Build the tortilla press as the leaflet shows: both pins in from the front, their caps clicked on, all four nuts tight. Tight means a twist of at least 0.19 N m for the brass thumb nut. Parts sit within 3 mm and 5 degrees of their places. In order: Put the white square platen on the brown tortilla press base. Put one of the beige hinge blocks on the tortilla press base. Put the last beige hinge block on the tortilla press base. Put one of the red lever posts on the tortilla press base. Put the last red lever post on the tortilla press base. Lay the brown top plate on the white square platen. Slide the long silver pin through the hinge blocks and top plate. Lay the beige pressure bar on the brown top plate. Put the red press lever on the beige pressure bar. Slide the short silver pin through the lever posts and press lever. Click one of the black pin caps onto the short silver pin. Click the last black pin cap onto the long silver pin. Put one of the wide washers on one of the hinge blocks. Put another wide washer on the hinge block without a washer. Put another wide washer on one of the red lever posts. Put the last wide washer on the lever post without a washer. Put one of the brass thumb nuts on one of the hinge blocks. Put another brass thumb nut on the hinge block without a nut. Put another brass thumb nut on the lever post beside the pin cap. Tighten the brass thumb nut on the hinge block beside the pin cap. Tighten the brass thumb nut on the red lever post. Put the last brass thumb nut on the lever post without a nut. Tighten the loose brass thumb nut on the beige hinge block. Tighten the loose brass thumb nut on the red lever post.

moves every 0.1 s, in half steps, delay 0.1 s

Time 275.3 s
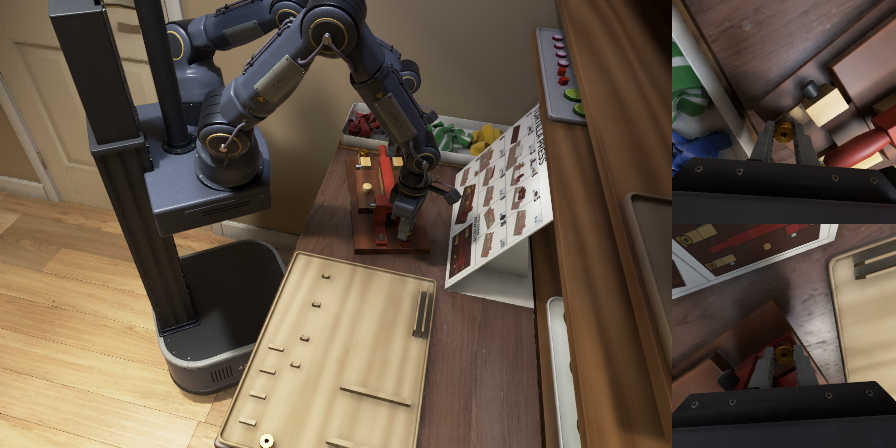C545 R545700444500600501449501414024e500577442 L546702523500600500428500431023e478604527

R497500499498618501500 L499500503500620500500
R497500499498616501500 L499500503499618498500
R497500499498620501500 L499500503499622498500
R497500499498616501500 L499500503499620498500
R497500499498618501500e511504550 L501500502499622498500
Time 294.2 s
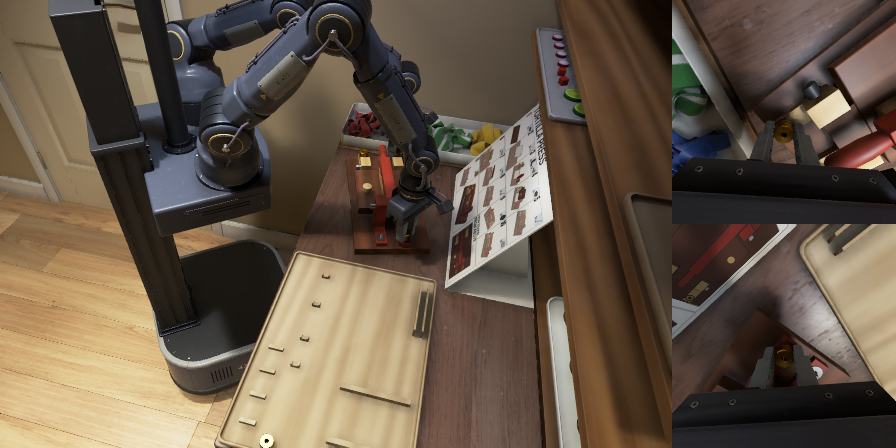C545 R545702444500600500421500438024e502578446 L546703523500600500432500427024e478605527

R498496501500622500500 L498496501499558498500
R498496501500624500500e510502548 L498496501500558500500
R498496501500624500500 L498496501502556499500
R499498503500624500500 L498496501499556498500
R499498503500620500500 L498496501499556498500
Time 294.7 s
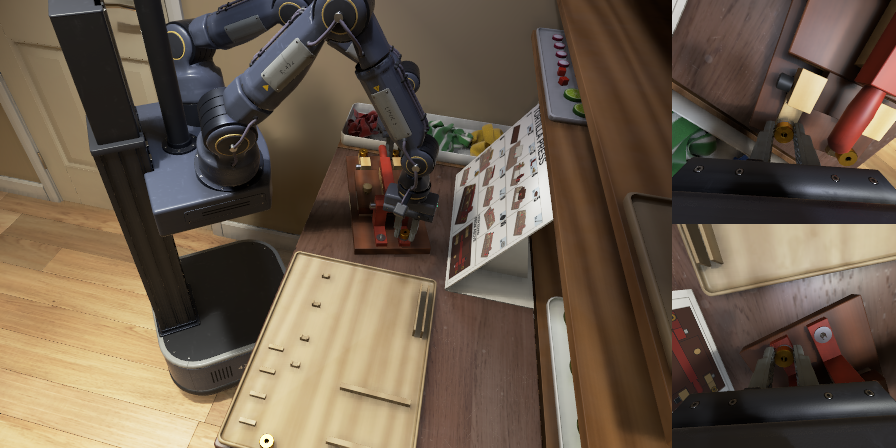C545 R545702444500600500410500544024e504578457 L546703523500600500404500471024e479604531

R501498502500620500500e512510552 L499496503499556498500
R501498502500624500500 L499496503501558497500
R501498502500624500500 L499498503501558497500
R501498502500624500500 L499498503502558499500
R502498499500624500500e512524554 L499498503500556500500
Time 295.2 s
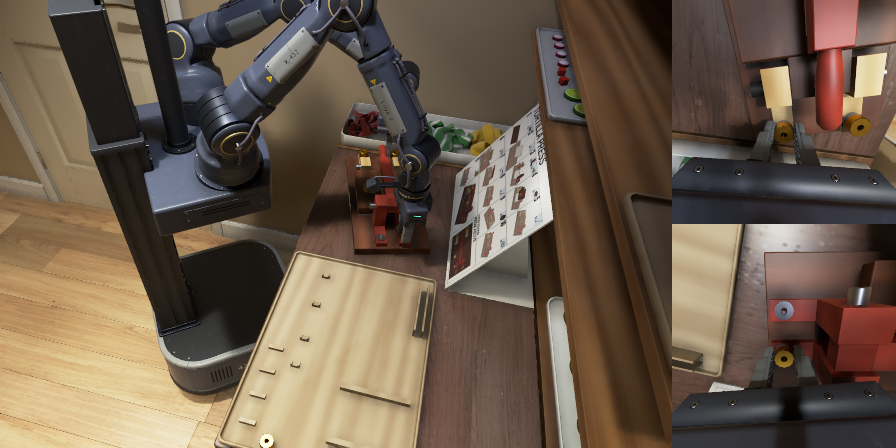C545 R545702444500600500498500600024e506580469 L546703523500600500402500522024e480603535

R502498499500624500500 L501498502499556498500
R502498499500624500500 L501498502499558498500
R502498499500622500500 L501498502501558497500
R501498497498622501500e510534556 L501498502501556497500
R501498497498622501500 L501496502499556498500
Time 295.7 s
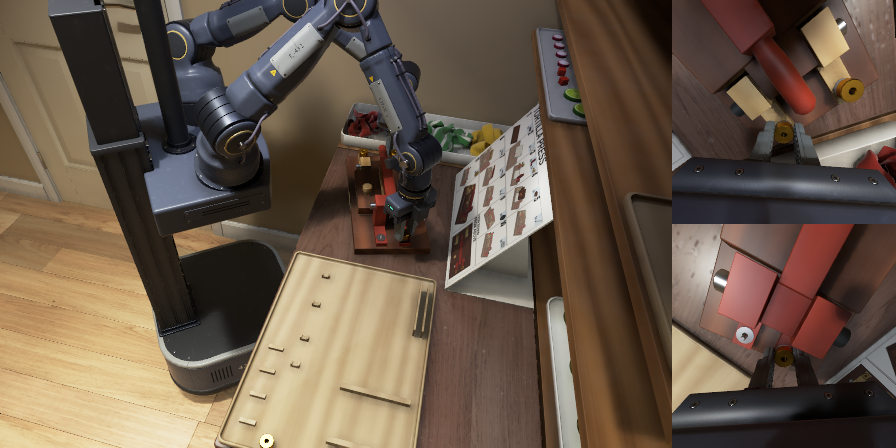C545 R545702444500600501589500546024e508586482 L546703523500600500426500568024e480603538

R501498497497624499500 L501496502499558498500
R499498498498624501500e507538548 L501496502499558498500
R498498497498624501500 L501496502499558498500
R498498497498622501500 L501496502499556498500
R498498497498616501500e507538536 L501496502499556498500
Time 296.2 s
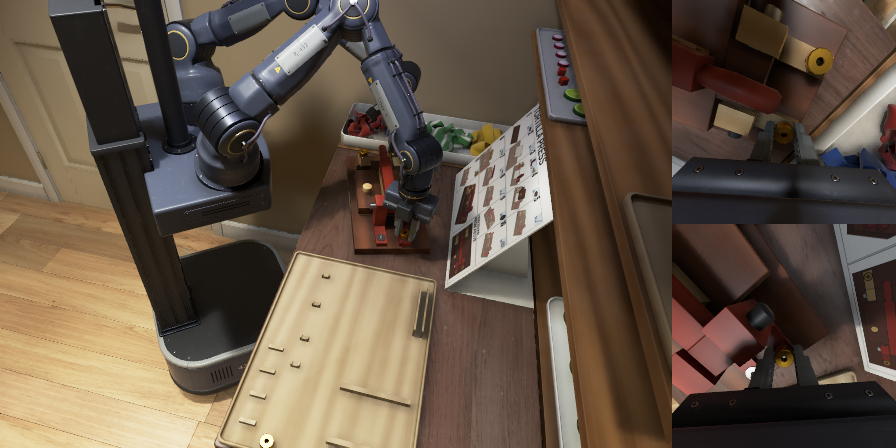C545 R545703444500600501580500440024e510595494 L546703523499600500470500595024e481603542

R496498498498592501500 L503496501499556498500
R497498499498558501514 L502496499499556498500
R497498499498510501509 L502496499499556498500
R497498499500470500500 L502496499499558498500
R497498499500426500500e499484484 L502496499499558498500
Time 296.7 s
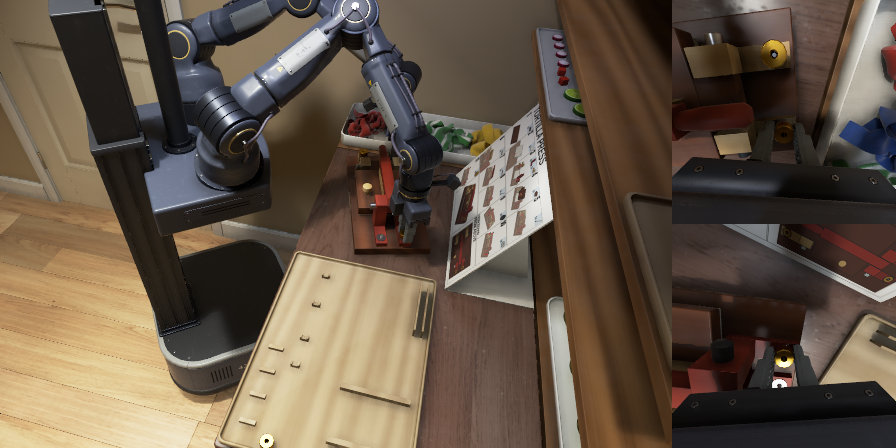C545 R545703444500600500527500404024e511600500 L546703523499600500521500598024e482604546

R496498501498396501500 L502496499499556498500
R497498499498380501500 L502496499499558498500
R498498501500376500500e496468464 L502496499499558498500
R498498501500378500500 L502496499499556498500
R497498502500378500500 L501496497499556498500
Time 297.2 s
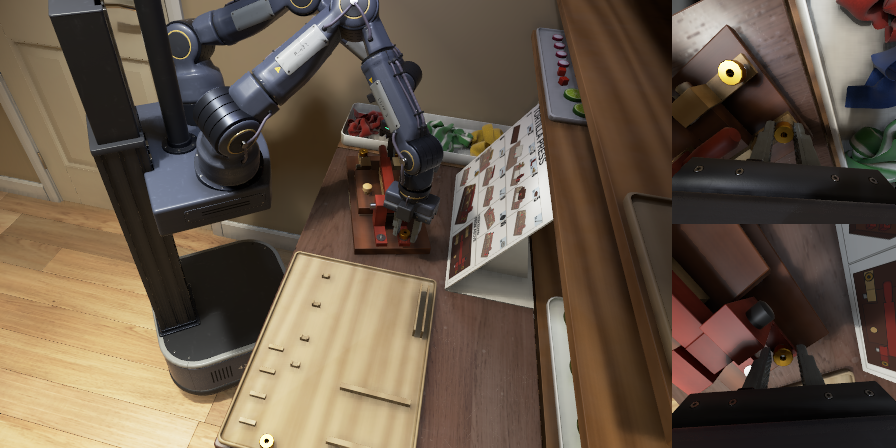C545 R545702444500600500592500461033e510593492 L546703523499600500567500574024e483605549

R496498501500376500500 L501496497499558498500
R497498499500378500500e495474456 L501496497497558499500
R498498501500378500500 L501496497497558499500
R498498501500376500500 L501496497499560498500
R498498501500376500500 L499496498499560498500
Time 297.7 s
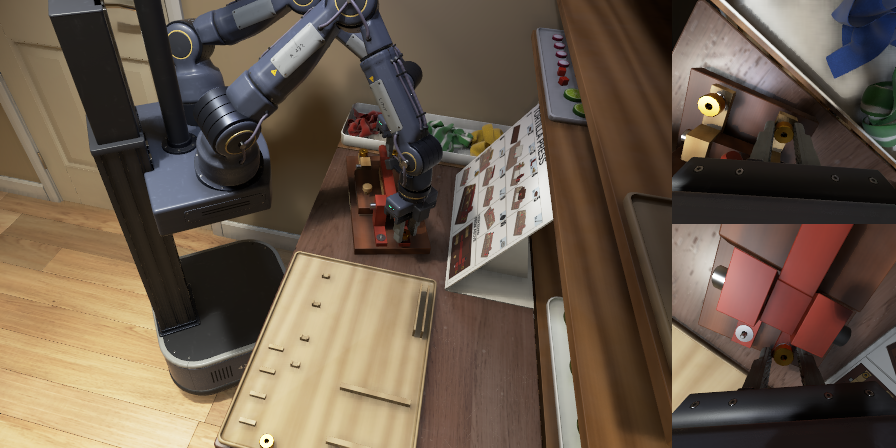C545 R545703444500600500576500565033e508585481 L546703523500600500595500533024e484606553

R498498501500378500500e493484457 L498496501499558498500
R498496501500376500500 L498496501499558498500
R497496502500376500500 L500498500500560500500
R497496499500378500500 L500498500500560500500
R497498499500380500500 L500498500499558498500
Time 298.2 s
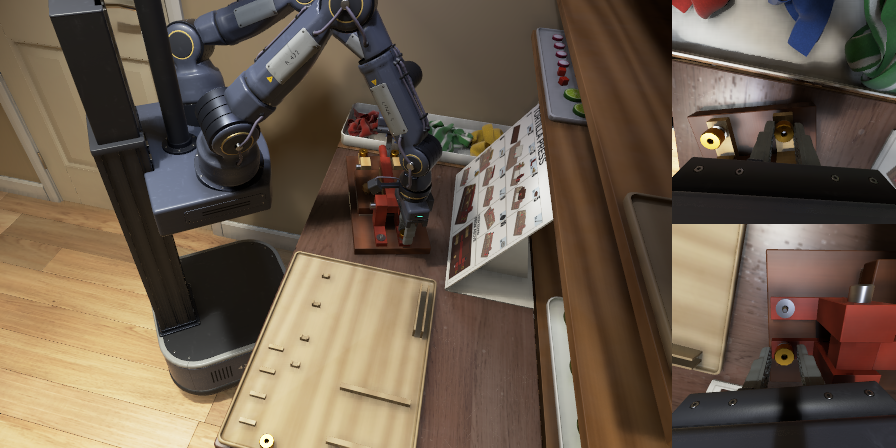C545 R545702444500600500475500597033e506580467 L546703523500600500598500481024e484608556

R498498501499378498500 L501496502499560498500
R498498501499376498500e494496461 L501498502501560497500
R498498501500376500500 L500498500501560497500
R498498501500376500500 L499498498499560498500
R497498499500376500500 L498498497500562500500
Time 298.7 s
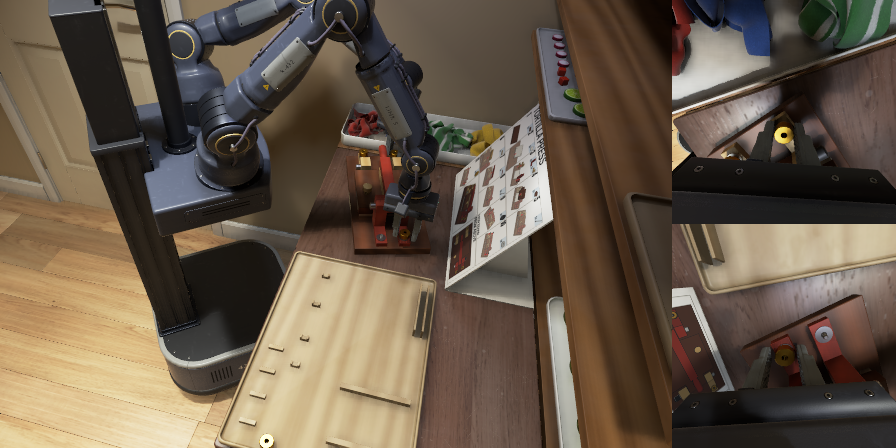C545 R545702444500600500402500521033e504578455 L546703524500600500577500436024e485610559

R496498501500380500500 L497498499500560500500
R498498501500380500500e495504467 L497498499500558500500
R498498501500382500468 L497498499499556498500
R498498501500406500500 L497498499499546498500
R496498501500438500500 L497498499500532500500
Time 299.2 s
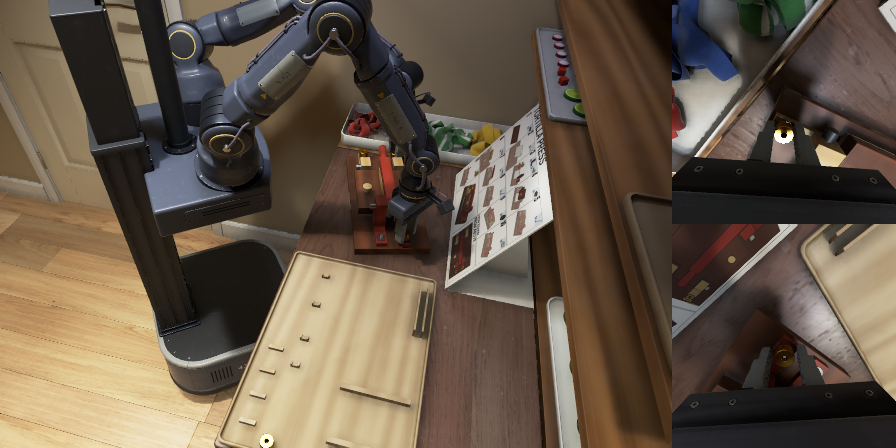C545 R545702444500600500437500423033e502578445 L546703523500600500535500406024e485611561

R497498502502470499500 L497498499500518500500
hold
hold
R496498501500500500500
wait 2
R497498499500520500500
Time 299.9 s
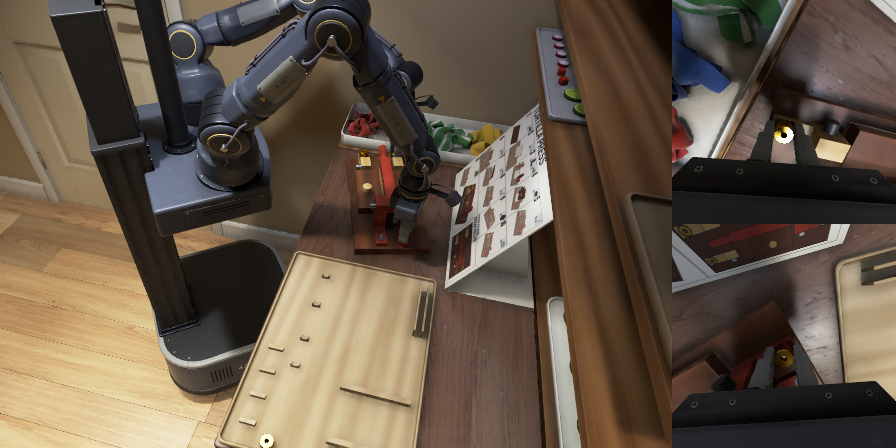C545 R545702444500600500462500408024e501579442 L546703523500600500521500402024e485612562

R497498499500544500500
R497498502500576500500
R497498502500604500500e510496537
R497498502500622500500
R497498502500624500500
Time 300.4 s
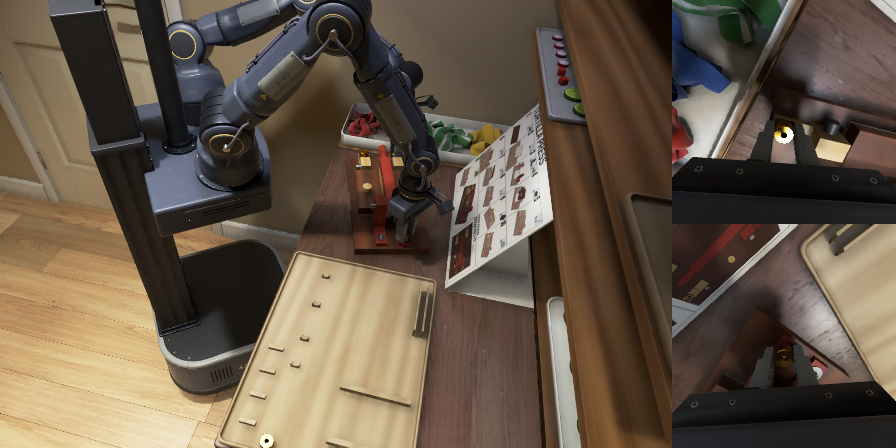C545 R545703444500600500422500437024e502578446 L546703523501600500521500402024e485612562

R498498501500624500500
R498498501500624500500e511504550
R499498503500622500500
R499498503500622500500
R499498503500620500500
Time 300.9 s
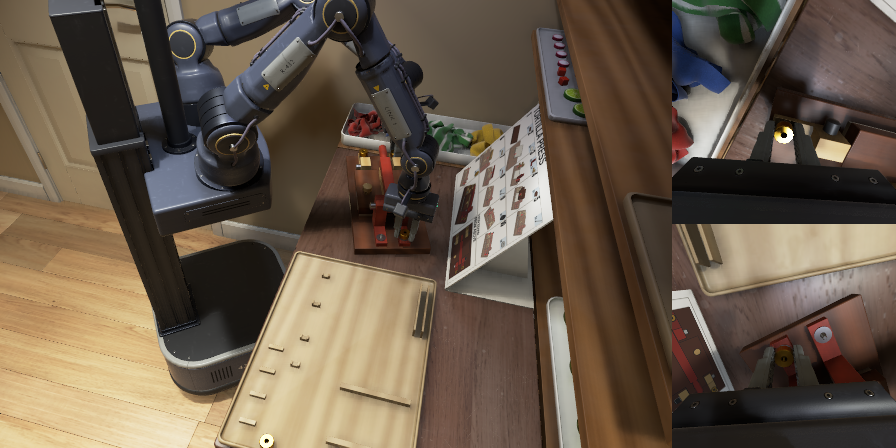C545 R545703444500600500410500544024e504578458 L546703523501600500521500402024e485612562

R501498502500624500500
R501498502500622500500e512516554
R501498502500622500500
R501498502500622500500
R500498500500622500500
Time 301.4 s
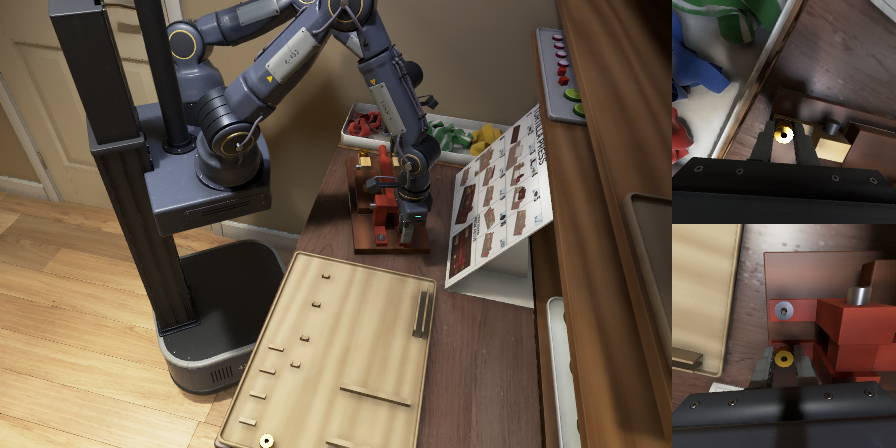C545 R545703444500600500499500600024e506581470 L546703523501600500521500402024e485612562

R502498499500622500500e513526556
R498498501500484500500 L498498501500500500500
hold
hold
hold
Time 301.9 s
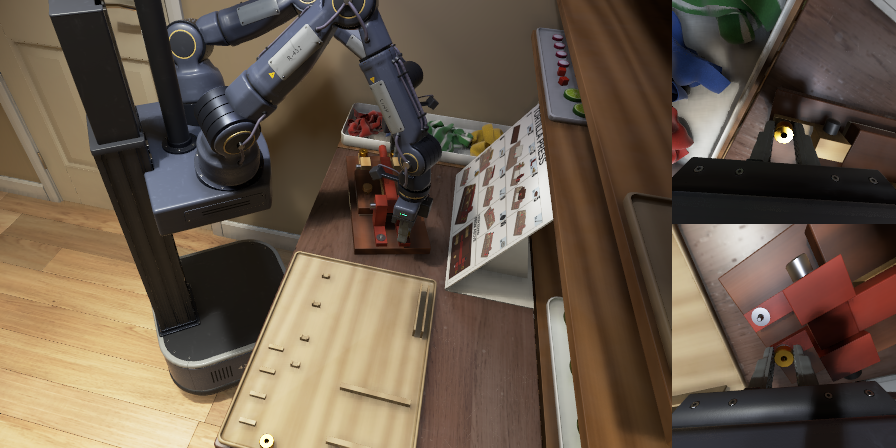C545 R545703444500600500537500593024e507582475 L546703523500600500521500402024e485612562

hold
R498498501500510500500
R498498501500526500500
R497498502500548500500
R497498502500566500500
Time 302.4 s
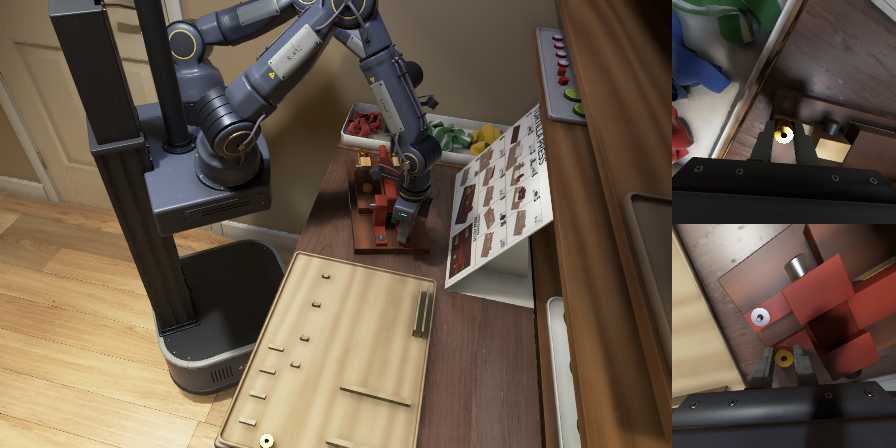C545 R545703444500600500543500590024e507582476 L546703523500600500521500402024e485612562

R496498501500576500500
R497498499500580500500
R497498499500582500500
R497498499500576500500e507522536
R497498499500560500500
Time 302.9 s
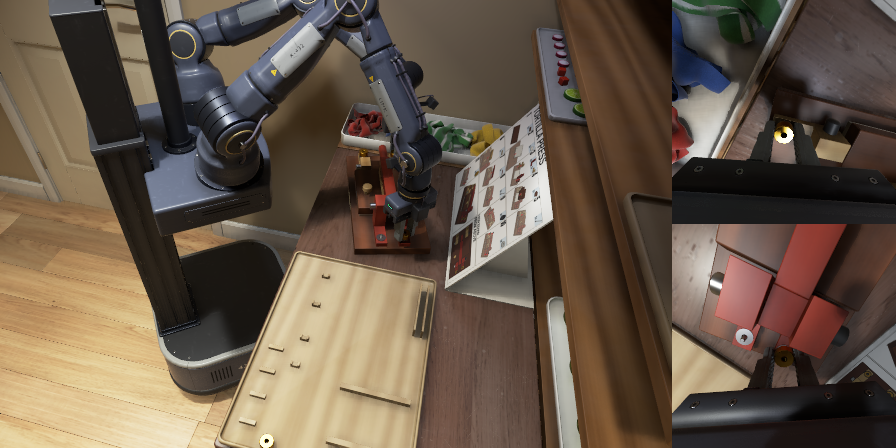C545 R545703444500600501589500546024e508586482 L546703523500600500521500402024e485612562

R496498498500542500500
R494498499500520500500
R496498501
R496498501498502501500
hold
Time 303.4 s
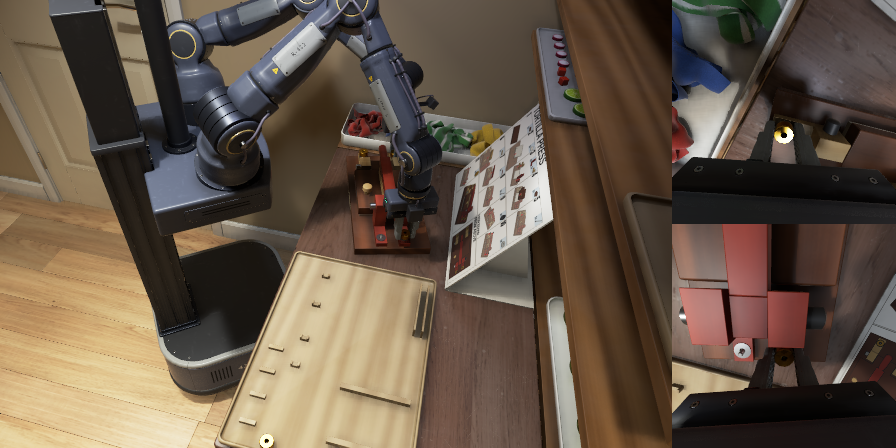C545 R545703444500600501599500517024e509588486 L546703523500600500521500402024e485612562

hold
R496498501500500500514 L498498501499500498514
R496498501500500500513 L498498501499500498512
hold
hold
hold
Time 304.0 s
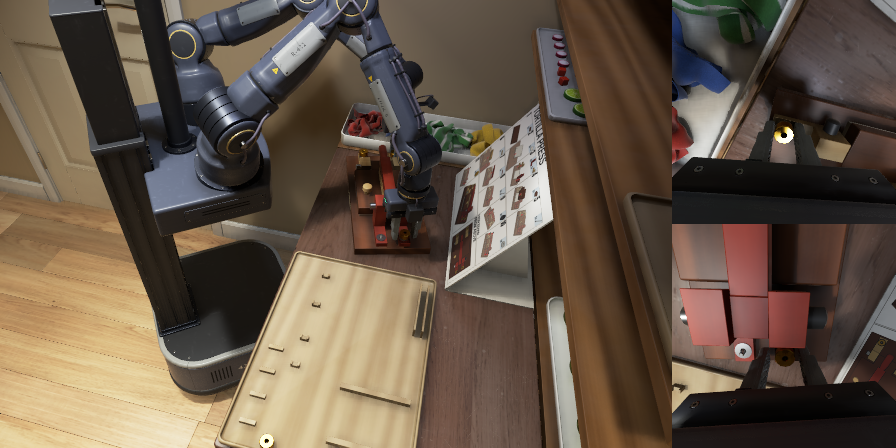C545 R545703444500600500599500516038e509588487 L546703523501600500521500402032e485612562

hold
hold
hold
L497490499
L497476499
L497448499500496500500
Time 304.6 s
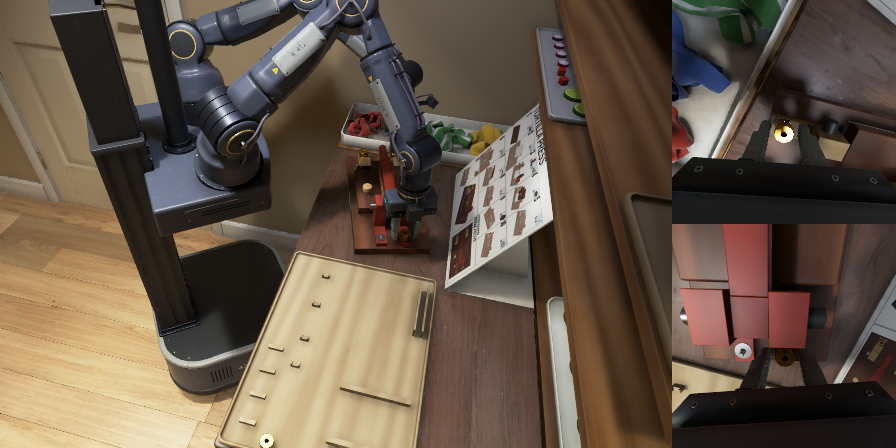C545 R545703444500600500599500516037e509588486 L546701523501600500521500402036e485611562

L496424501500486500500
L493410500500464500500
L487416499500438500500
L484436501500414500500
R497496499 L481462500500398500500
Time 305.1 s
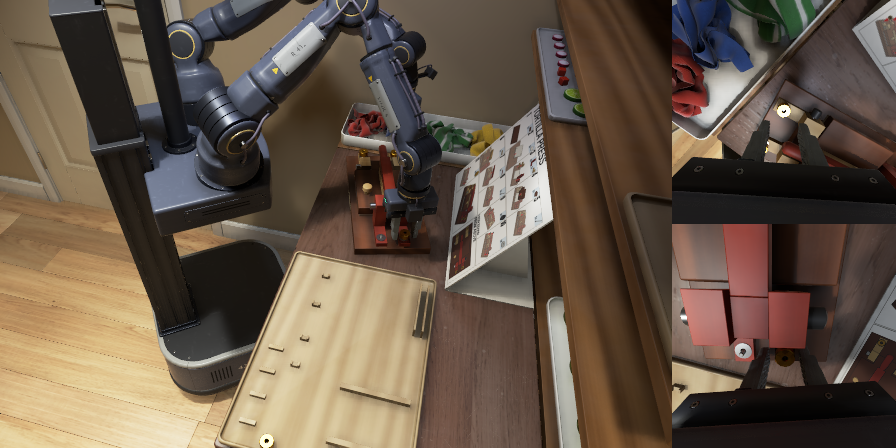C545 R545703444500600500599500516037e509588487 L545682523501600500552499415036e481601562

R497486499 L481484500498392501500
R496470498 L483494499498388501500
R490452488500492500500 L482498502498390501500
R481442472500480500500 L482498502500388500500
R464458442500460500500 L481498500500388500500
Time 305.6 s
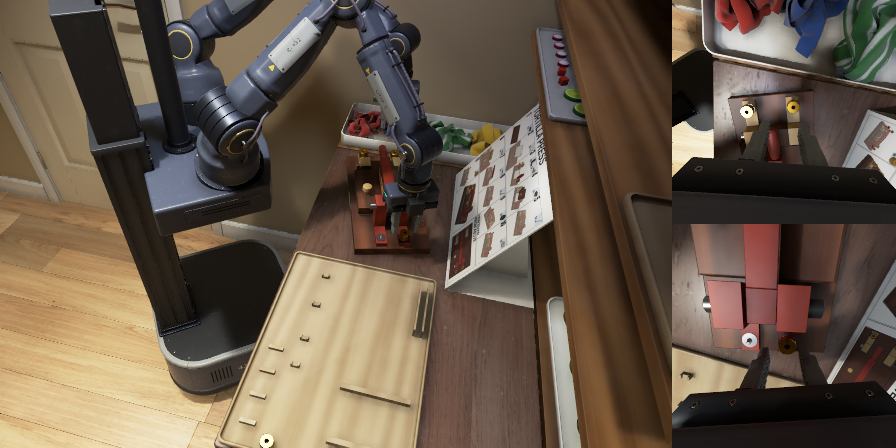C545 R543695442500600500598500520037e506585486 L541679523501600500600499496036e476593558

R447480412500442500500 L483498499500388500500
R434494392500428500500e489470400 L483500499500388500500
R429496384500420500500 L483500499500386500500
R429498384500420500500 L481498500497388499500
R430498378499418498500 L481498500497386499500
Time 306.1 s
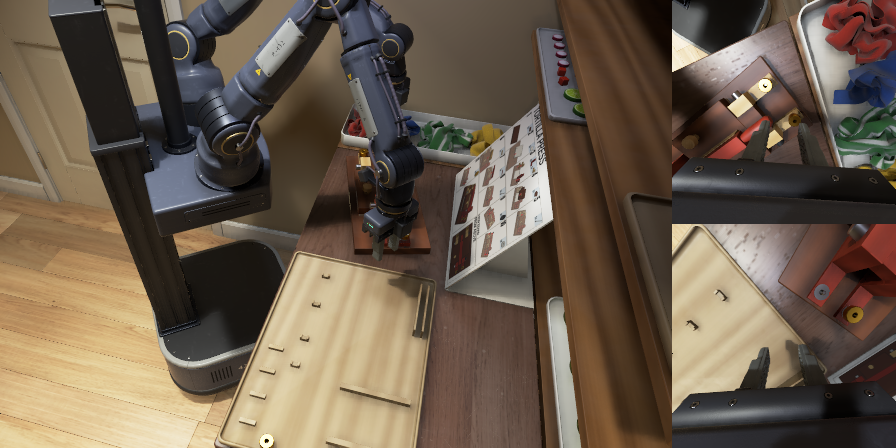C545 R529692417500600501571499571037e501575465 L537680523501600500556499583036e472587552

R432500382499418498500 L481498500500388500500
R432498385497420499500 L483498499500390500500
R429498384498420501500e480510418 L484498501500390500500
R427498381498418501500e482518421 L482498502498388501500
R427500381500418500500e482524421 L481498500498386501500
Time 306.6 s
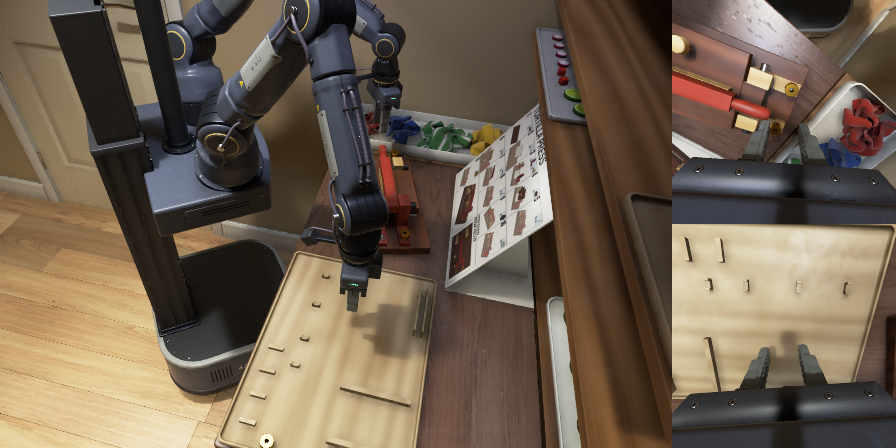C545 R511692386500600501505499600037e493574437 L533679523500600500459500591036e467583544

R428500380499418498500e482530421 L481500500499388498500
R428500380499418498500 L483500499499388498500
R428498382499420498500 L483500499500388500500
R427496381499418498500 L483510499500386500500
R429498381497420499500 L481524500500388500500
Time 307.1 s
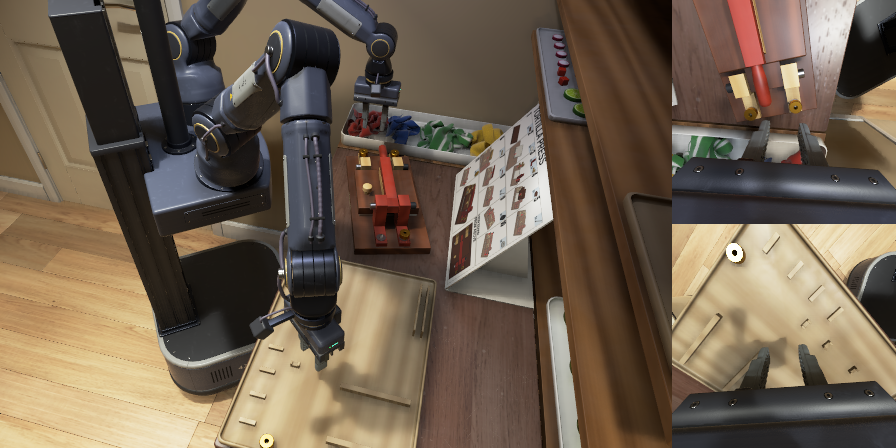C545 R493692355501600501437500578037e488582417 L529680522501600500401501513036e463580535

R434506388497422499500 L481550500500390500500
R437520396499428498500 L481570500500390500500
R450548420500444500500 L484570501499402498500
R466566448498464501500 L487552502499420498500
R484560475497482499500 L492530503499446498500
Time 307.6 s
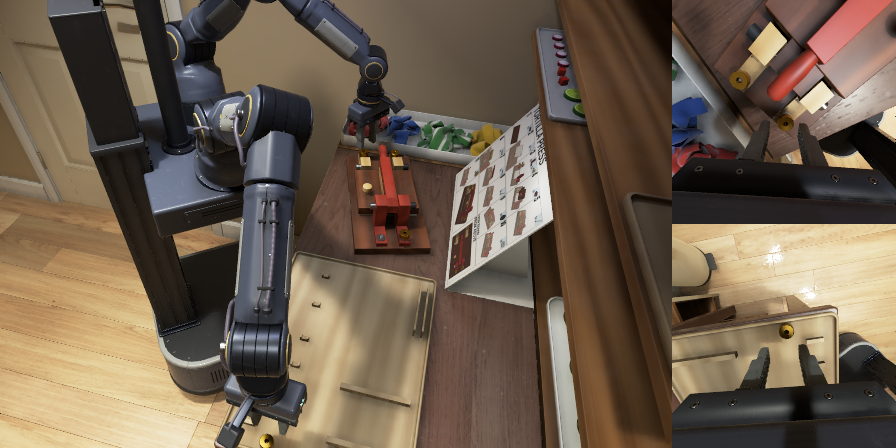C545 R478699329500600501404500528037e479597397 L525694522501600500431501428036e463586523

R493542493 L494512502500470500500
R498516501 L496500501500490500500
R499504503
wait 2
R498502501
R498504501
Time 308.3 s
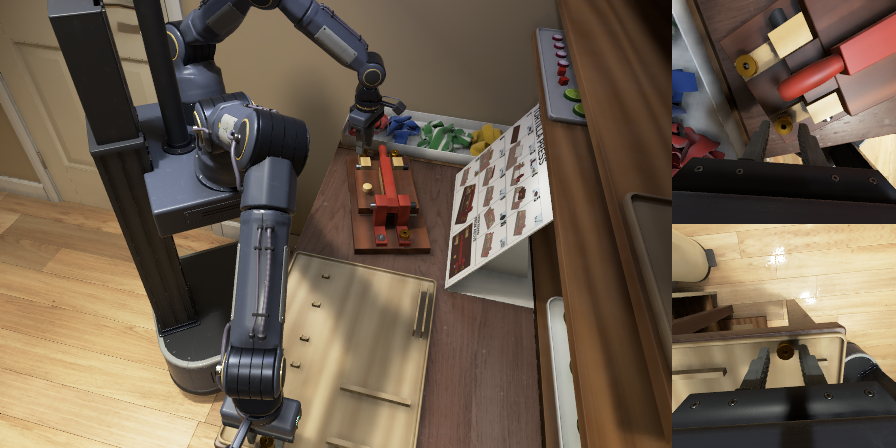C545 R477706327500600500403500523037e478604393 L524697522501600500447501415036e463588519

R498510504
R498512504
R498512504
R498506501
R498502501e492502495
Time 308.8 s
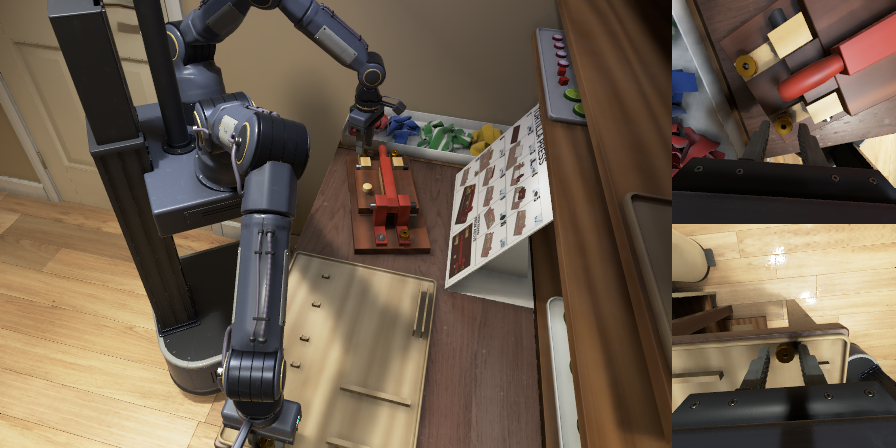C545 R477709327500600500403500523037e478605392 L524697522501600500447501415036e463588519

hold
hold
R498498501500500500464
hold
hold
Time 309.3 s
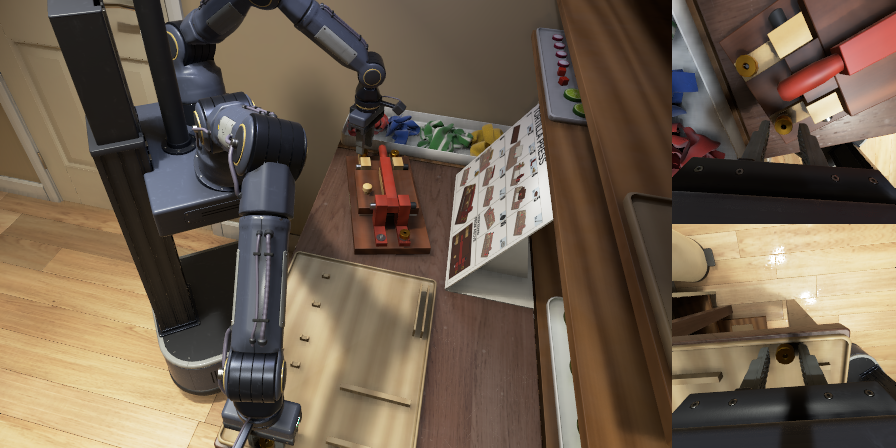C545 R477709327500600500403500523037e478605392 L524697522501600500447501415036e463588519

hold
hold
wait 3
R500488507500498500500
R505474516500496500500
R516444540500486500500e488440529
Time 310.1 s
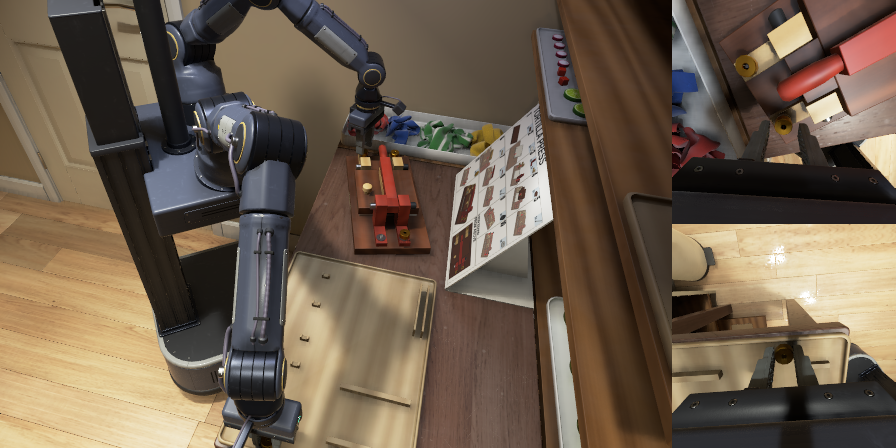C545 R477708328500600500403500522024e478605392 L524697522501600501447501415036e463588519

R528424565500476500500e475410545
R541424592500466500500e472402559
R550446609500460500500e473416561
R554470620500456500500e483434559
R554488620503456501500
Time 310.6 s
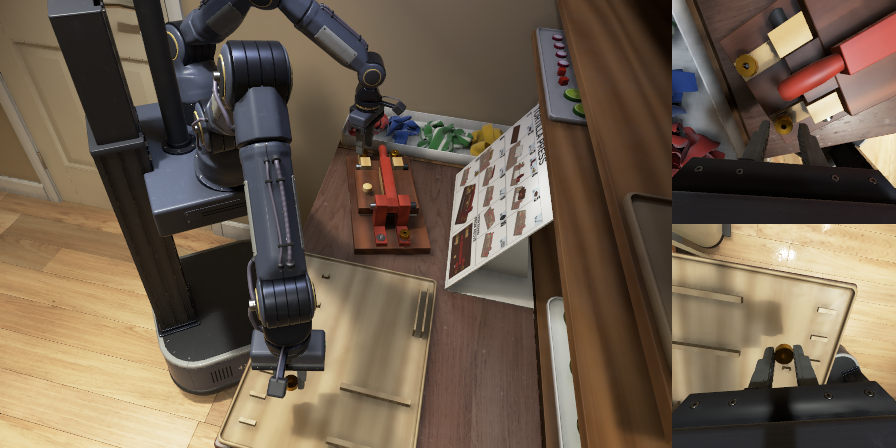C545 R487693349500600499400500495024e472584405 L524697522501600500447501415036e463588519

R556498621503456501500
R553500618502456499500
R552498619500456500500
R554496622500454500500
R553496621502456499500
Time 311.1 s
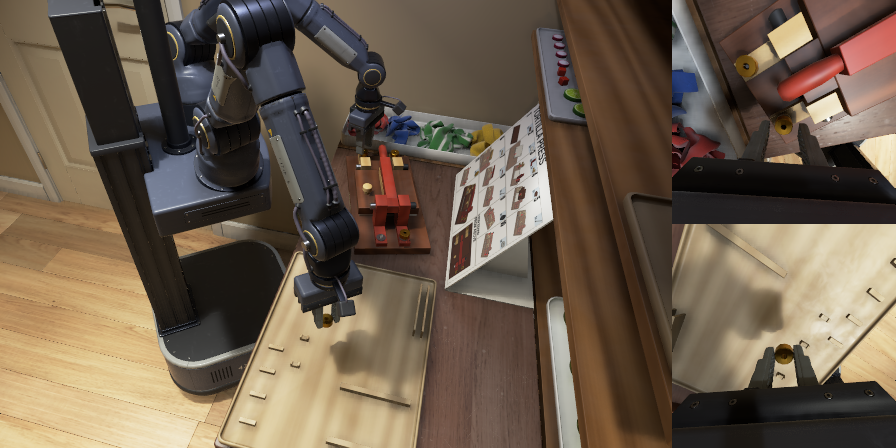C545 R502693381500600500410500456024e472573418 L524697522501600500447501415036e463588519

R552498619502456499500
R554498620502456499500 L498500501
R556496621500456500500 L498504501
R554496620500456500500 L498510501
R556498621500456500500 L498514501
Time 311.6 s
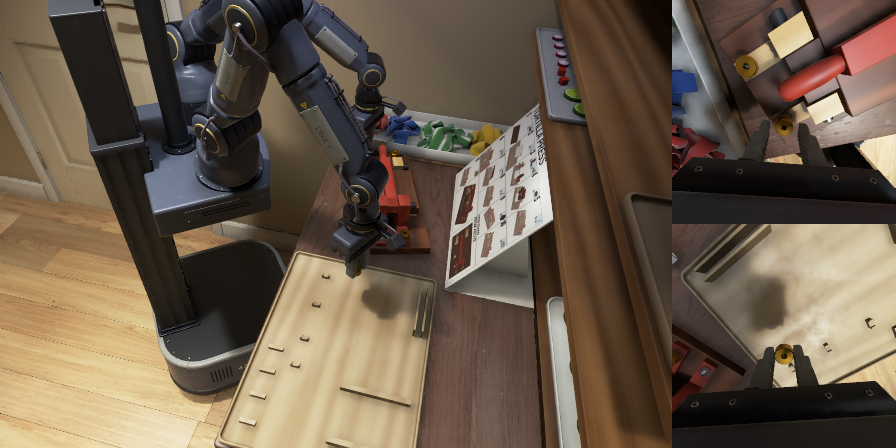C545 R517692412500600500434500424024e474569425 L524698522501600500447501415036e463589519

R554500620502456499500 L498516501
R550502613502458499500 L498516501
R541512595502464499500 L497512502
R530522571500474500500 L497506502500500500464
R517522544500484500500
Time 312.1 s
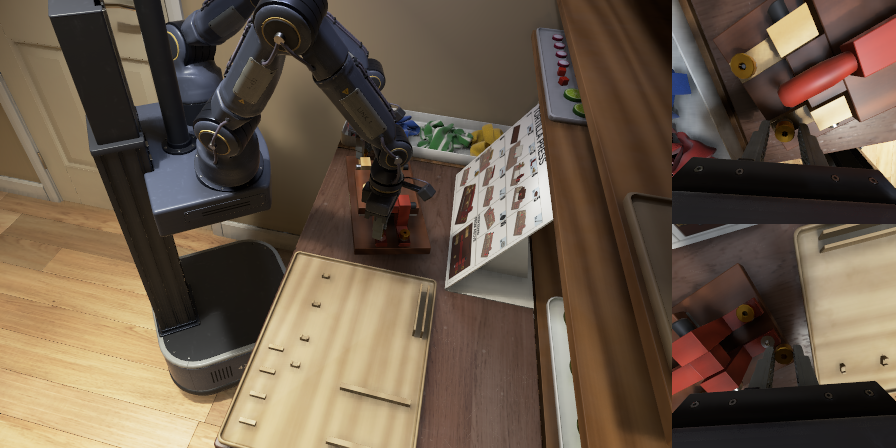C545 R530694439500600500466500406024e483571429 L524702522501600500447501415036e465591519

R506514520
R501506504502498499500 L497498499
R498500501
hold
hold
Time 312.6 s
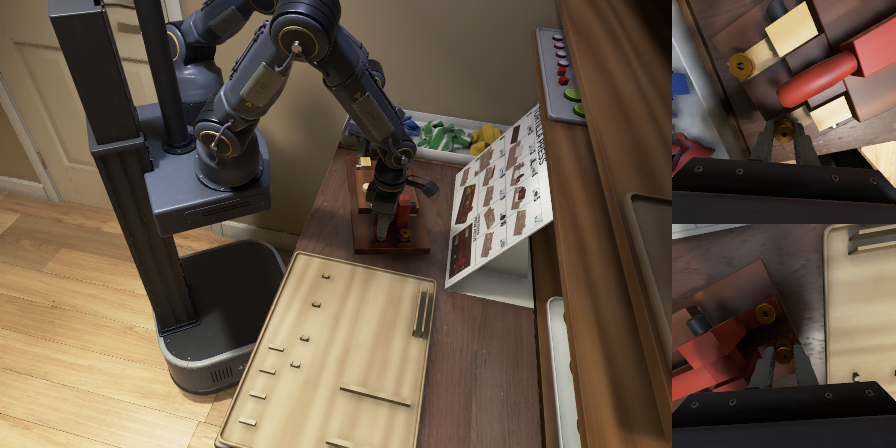C545 R532697443500600501471500404024e489574430 L524702522500600500447501415023e465591519

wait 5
R498500501
hold
R498502501
R498502501
R498502501
R497504499
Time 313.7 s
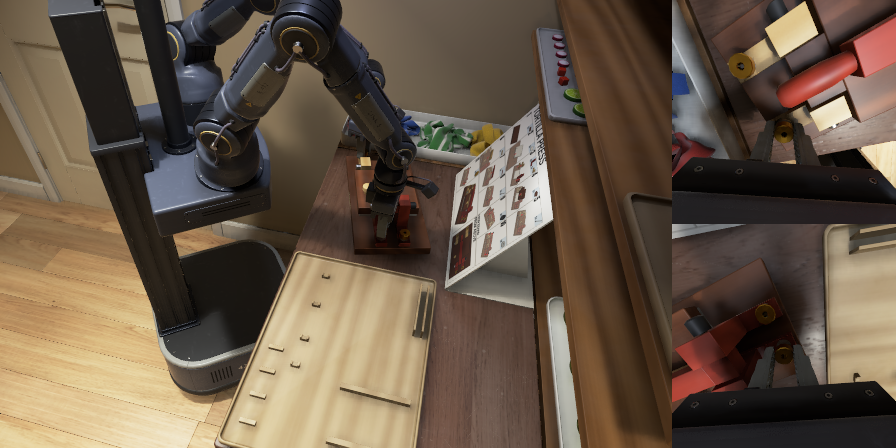C545 R532698443500600501470501404024e489574430 L524702522500600500447501415023e465591519

R497508499
R497510499
R498508501
R498504501
R498498501
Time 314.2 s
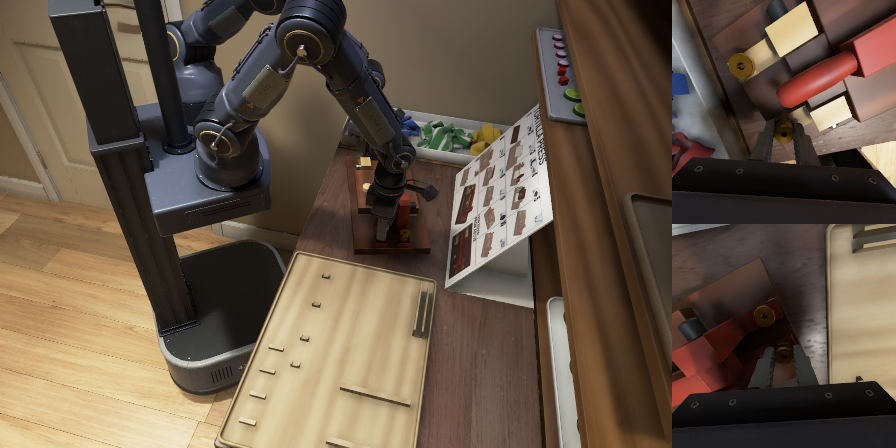C545 R532700443500600501471501404024e491576430 L524702522500600500447500415023e465591519

hold
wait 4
R497498499500518500500 L498498501500518500500
R497498499500542500500 L498500501500540500500
R497500499500576500500 L498500501500574500500
R498500501498602501500 L498500501500602500500
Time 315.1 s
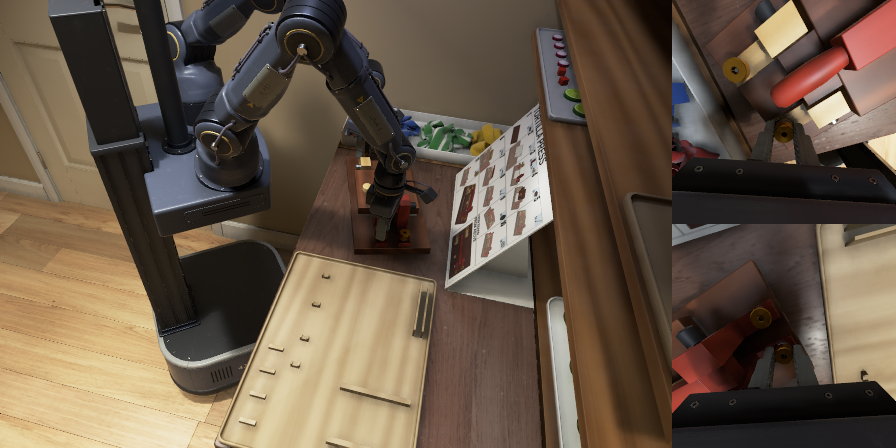C545 R532700443500600501458501409024e491575431 L524702522500600500436500423023e466591520

R498500501498616501500 L498500501500618500500
R497500502500620500500 L498500501500620500500
R498500501500620500500 L498500501500618500500
R499498503500620500500 L498500501500618500500
R499500503500620500500 L498500501500618500500
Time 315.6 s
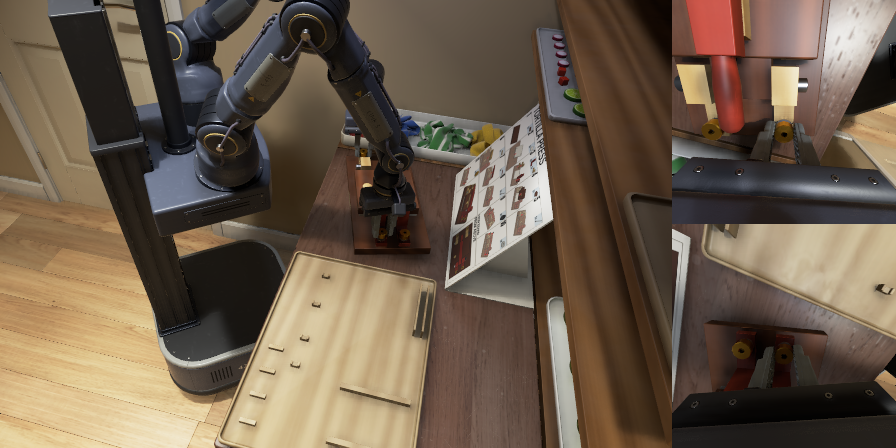C545 R532700443500600500401500488024e492574437 L524702522500600500401500513023e469588532

R499500503500622500500 L498500501500622500500
R501500502500622500500 L498500501500622500500
R501498502500618500500 L498500501502618499500
R501498502500622500500 L498500501502622499500
R503500501500620500500e511500543 L498500501501618502500
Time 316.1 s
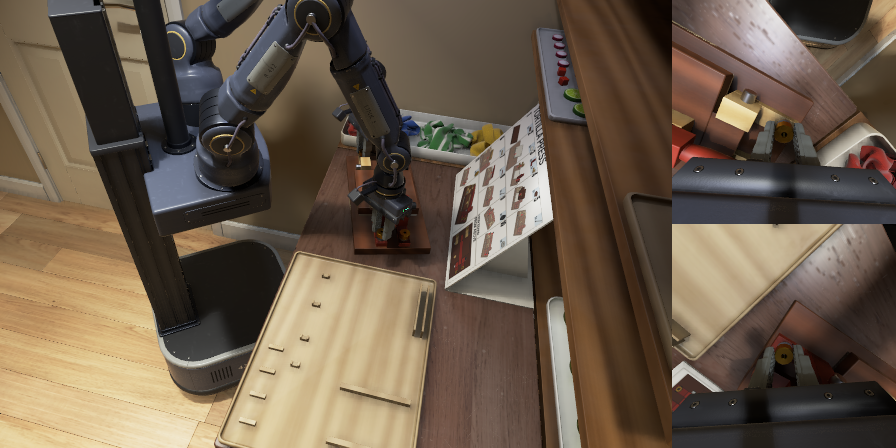C545 R531700443500600500443500582024e494572445 L524702522500600500466500594023e472588544

R503500501500622500500 L500500500501620502500
R503500501499620498500 L500500500502620499500
R503500498499620498500 L500500500502620499500
R503500498499620498500 L500500500500618500500
R503500498499620498500 L500500500500620500500
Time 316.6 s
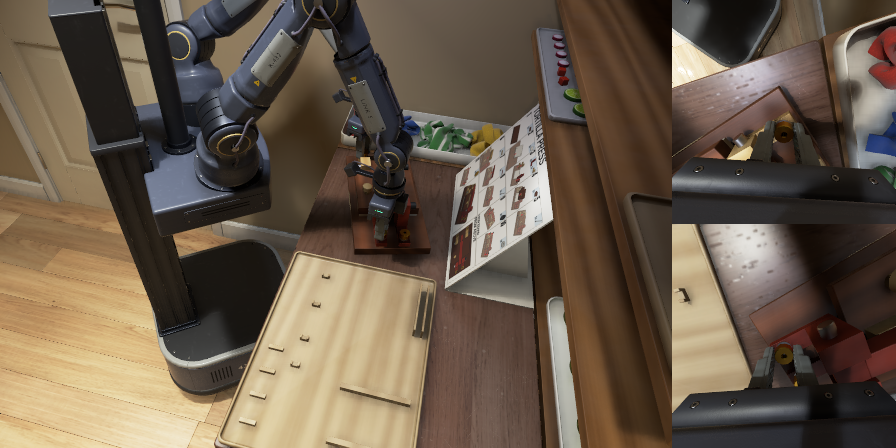C545 R531700444499600500546500589024e496572456 L524702522500600500567500575023e475591555

R503500498499618498500 L500500500500618500500
R501500497497620499500 L499500498500620500500
R501500497497622499500 L499500498500622500500
R501500497498622501500 L499500498500620500500
R499500496498622501500 L499500498500620500500
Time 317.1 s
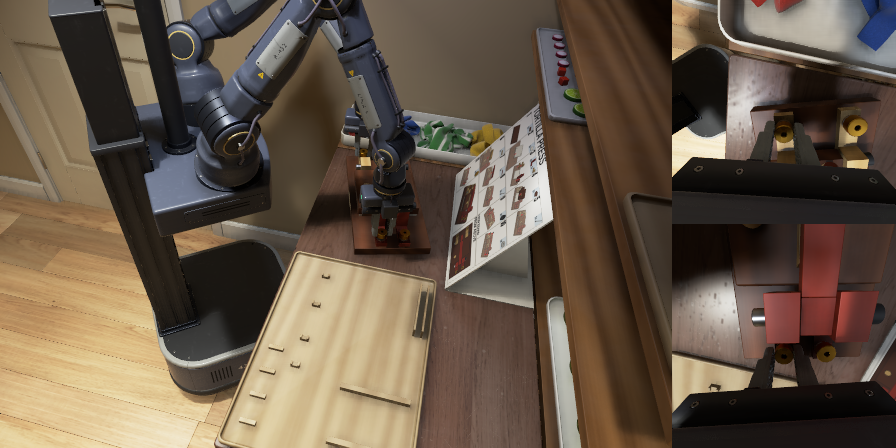C545 R531700444500600500600500500024e499574468 L524702522500600500597500476023e478596565

R498500497498622501500 L499500498500620500500
R498500497498616501500 L497500499500614500500
R498498497498588501500e514524551 L497500499500588500500
R498500497500556500515 L497500499500558500515
R498500497500510500509 L497500499500512500509
